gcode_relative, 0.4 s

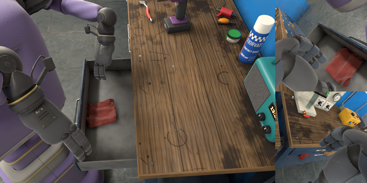R 406 80 1109, 0 0 -100, 100 0 0, 83, tips 17 -11 104, 26 92 107, 7 92 107. L 167 374 894, 2 -2 -100, -58 82 -3, 40, tips 17 -12 106, 26 -68 107, 7 -68 107. Camera 667 19 1585, -39 44 -81, 75 66 -1

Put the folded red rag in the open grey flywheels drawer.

M2
